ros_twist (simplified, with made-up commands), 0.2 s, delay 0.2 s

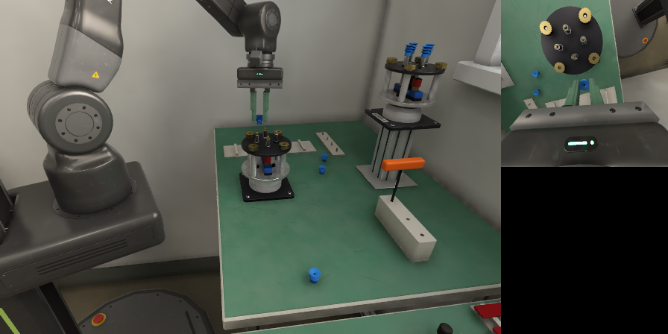R 474 14 989, -8 -13 -99, -86 52 0, 17. Base. Camera 119 -612 1259, 40 76 -51, 88 -47 -1

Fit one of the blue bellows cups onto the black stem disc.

twist: {linear: {x: -0.028, y: -0.092, z: -0.016}, angular: {x: -0.02, y: -0.01, z: 0.29}}
gripper: {position: 0.000}
cmd_vel: {linear: {x: 0.000, y: 0.000}, angular: {z: 0.00}}
